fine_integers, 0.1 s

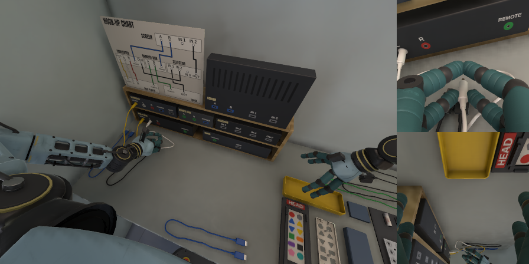R 515 -192 922, -4 50 -87, -100 -8 0, 112, tips 19 -66 131, 19 66 131, -19 66 131, -19 -66 131. L 454 401 862, 86 5 -51, -6 -98 -19, 0, tips 19 6 129, 19 -5 130, -19 -11 131, -19 12 131. Base. Head 26 49. Camera 124 35 1430, 59 29 -75, 43 -90 0
51540,-19238,92219,-20131,18562,5435,11170,1858,-6587,13115,1857,6575,13119,-1857,6571,13121,-1857,-6573,13120,45367,40090,86225,-26046,2231,-14751,0,1853,582,12944,1857,-521,12959,-1857,-1090,13137,-1857,1160,13117,0,0,0,4493,8500

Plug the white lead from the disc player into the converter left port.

51531,-19255,92223,-20133,18570,5433,11170,1858,-6583,13117,1857,6567,13123,-1857,6567,13123,-1857,-6567,13123,45363,40630,89531,-25281,2093,-15686,45,1853,-185,12565,1857,719,12285,-1857,695,12335,-1857,-622,12309,10,2,-5,4482,8497
